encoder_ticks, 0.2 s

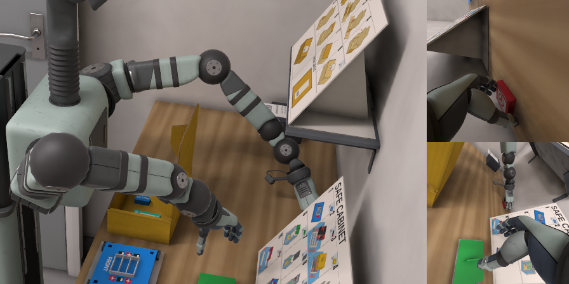R joints 158 41 21 127 17 -15 -61, 432 -164 921, -1 0 -100, 64 77 -1, 70, tips 12 -2 104, 17 81 105, 3 81 105, -11 81 102. L joints 109 15 20 70 -18 -8 -104, 690 124 795, 64 8 -77, -12 99 0, 69, tips 13 2 105, 18 -80 106, 3 -80 105, -11 -79 102. Torso joints 616. Base. Camera 456 -1146 1812, -5 84 -54, 99 12 10
3851,2519,2288,3494,2241,1880,1355,70,12,-2,104,17,81,105,3,81,105,-11,81,102,3288,2223,2278,2840,1842,1958,863,69,13,2,105,18,-80,106,3,-80,105,-11,-79,102,616,0,0,2048

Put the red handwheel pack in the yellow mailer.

3851,2519,2288,3494,2241,1880,1355,71,12,-2,104,17,82,105,3,81,105,-11,82,102,3288,2223,2278,2840,1842,1958,863,63,13,-1,105,18,-77,106,3,-75,105,-11,-73,102,616,0,0,2048
